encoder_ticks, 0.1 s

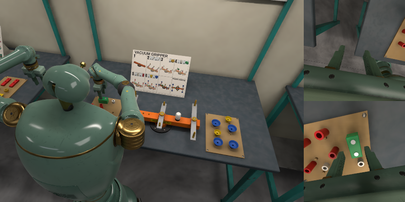R joints 89 -14 -94 46 -125 101 118, 522 96 80, 0 0 -100, 100 2 0, 47. L joints 128 79 -109 115 142 -121 76, 391 403 242, 0 0 -100, -1 -100 0, 45. Torso joints 339. Base. Camera -360 -377 1019, 69 10 -72, 17 -99 3
3057,1887,982,2567,620,3192,3390,47,3507,2949,806,3353,3660,667,2915,45,339,0,0,2048

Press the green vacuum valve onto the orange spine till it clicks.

3055,1890,982,2571,618,3187,3394,47,3506,2950,806,3353,3660,668,2914,45,339,0,0,2048
